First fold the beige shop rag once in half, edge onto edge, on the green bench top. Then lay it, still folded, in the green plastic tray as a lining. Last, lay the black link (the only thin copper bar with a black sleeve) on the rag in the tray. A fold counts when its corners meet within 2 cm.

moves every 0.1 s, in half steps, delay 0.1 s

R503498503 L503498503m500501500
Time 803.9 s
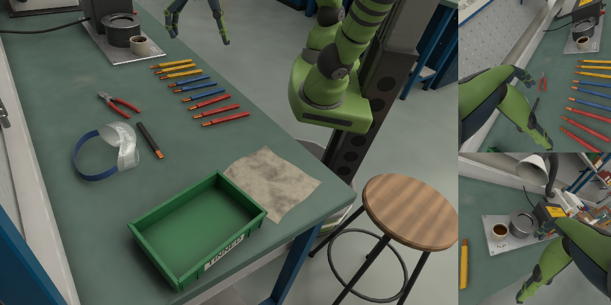C543 R458598574500600500402500521118t515472641i523610644m506610644e574529599 L488584445500600500598500479118t515527641i523390644m506390644e604521459

L510504493500490500500t500498501i500502500
L521514481500476500500t500491503i500506501m500503500
L532520469500464500500t500496501i500504500m500504500
L534524466500460500500t500490503i500508501m500506500
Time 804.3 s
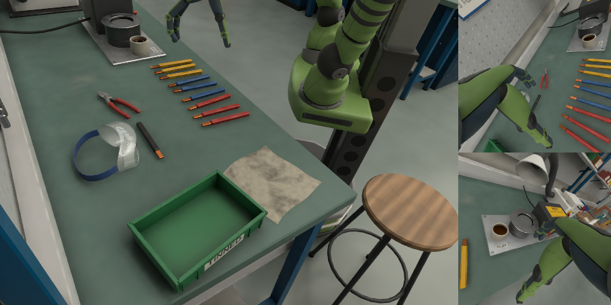C543 R458598574500600500402500521118t515472641i523610644m506610644e574529599 L490586443500600500599500489115t515523643i523394644m506392644e606521459

L536526465500458500500t500500499i500500499m500502500
L534526466501458499500t500496501i500501500m500501500
L534526466503458500500t500489502i500506500m500504500
L533526465500460500500t500499500i500501500m500501500
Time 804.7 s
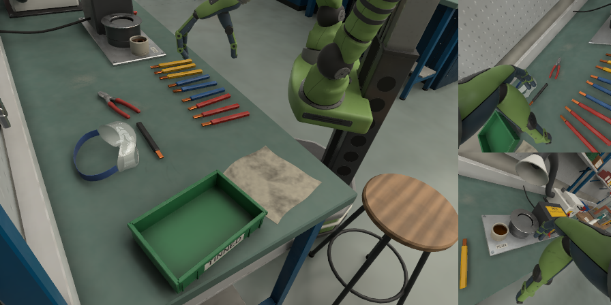C543 R458598574500600500402500521118t515472641i523610644m506610644e574529599 L496591436501600502599499516108t515518643i523396644m506395644e611520463

L534526464500460500500t500494501i500505500m500503500
L536526465500458500500t500505498i500501499m500503500
L536526465501458499500t500501499i500504500m500505500
L534526466501458499500t500502501i500504500m500505500
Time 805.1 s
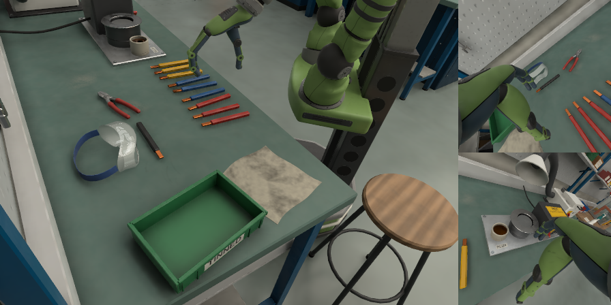C543 R458598574500600500402500521118t515472641i523610644m506610644e574529599 L502597429500600503590499543098t515514644i523402644m506399644e613519468

L533526465501458499500t500498500i500505500m500505500
L536526465500458500500t500498501i500504500m500505500
L536526465500458500500t500494498i500504500m500505500
L536526465500458500500t500494502i500503500m500502500
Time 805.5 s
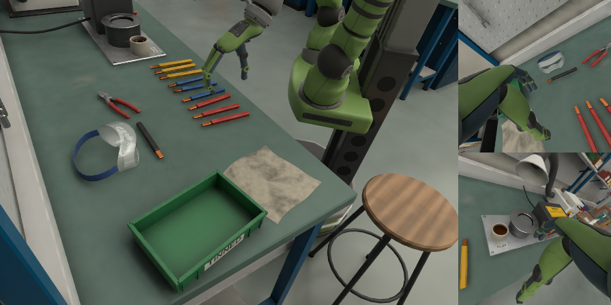C543 R458598574500600500402500521118t515472641i523610644m506610644e574529599 L508602422500600504575498566092t515513645i523407644m506406644e611517474

L533526465501460499500t500490503i500511500m500506500
L534526466501460499500t500505500i500502500m500503500
L536526465500458497500t500501498i500503500m500505500
L536526465499458499500t500501496i500501500m500504500
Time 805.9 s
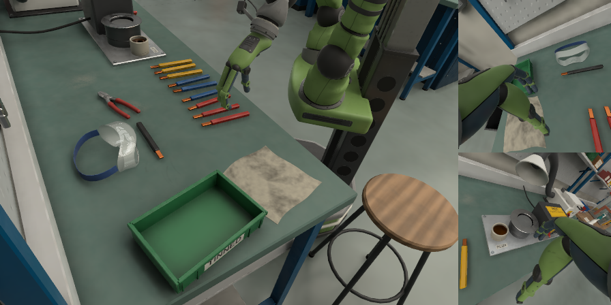C543 R458598574500600500402500521118t515472641i523610644m506610644e574529599 L514608415499600505554496584082t515510647i523413644m506411644e607516478

L534526464500458500500t500491499i500504500m500505500
L534526466500458500500t500498500i500502500m500501500
L536524465501458499500t500491502i500508499m500504499
L534526466501460499500t500500499i500504500m500505500
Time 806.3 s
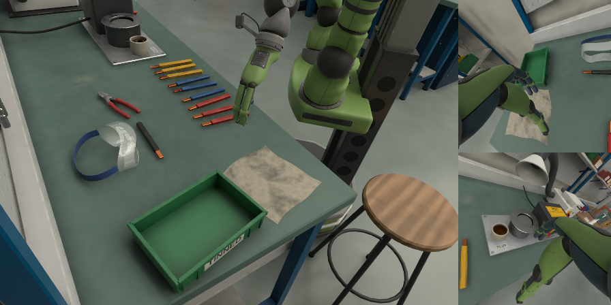C543 R458598574500600500402500521118t515472641i523610644m506610644e574529599 L520613408498600505529496596076t515506645i523416644m506415644e602516480

L533526465500460500500t500494500i500505500
L536526465500458500500t500495500m500504500
L536524465501458499500t500490501i500504500m500505500
L536526465501458499500t500494501i500506499
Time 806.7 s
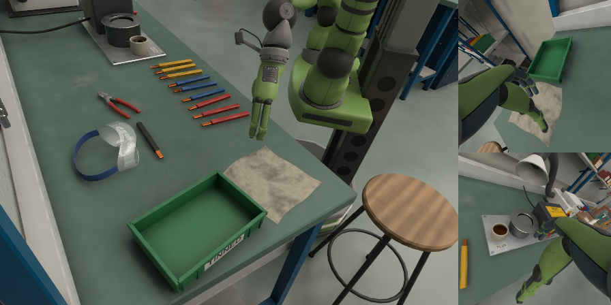C543 R458598574500600500402500521118t515472641i523610644m506610644e574529599 L526619401497600505502495600064t515500645i523422644m506421643e597516477

L533526465501458499500t500486503i499512498m500507499
L534526466500458497500t500497500i500503500m500504500
L534526466500460497500t500496500i500501501m500504500
L534526466500460500500t500499500i500500501m500500501
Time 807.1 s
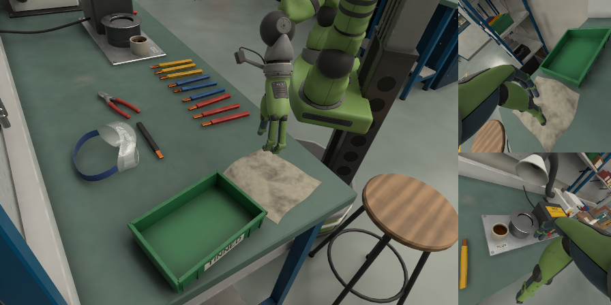C543 R458598574500600500402500521118t515472641i523610644m506610644e574529599 L532624394497600506474494596046t515490647i523430643m506427643e592517471

L536526465500458500500t500488501i500508498m500504499
L534526464500458500500t500499500i501500500m501500500
L533526465501458499500t500493500i500504499m500503499
L534526466501460499500t500500499i500500502m500501501
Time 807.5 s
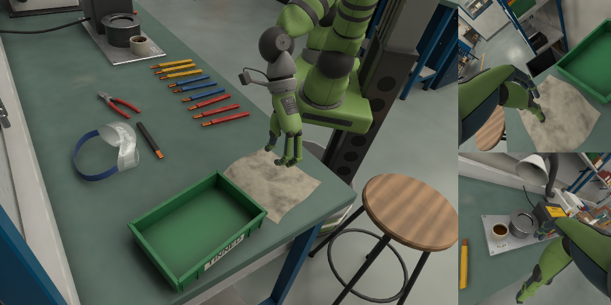C543 R458598574500600500402500521118t515472641i523610644m506610644e574529599 L538630387495600505449493586039t515485647i523433643m506429643e589520463

L533524468501462499500t500497500i500503501m500504501
L530522471501464499500i500502501m500504501
L522516480500474500500m500505500
L512508490500486500500t500493500i500504499m500501499
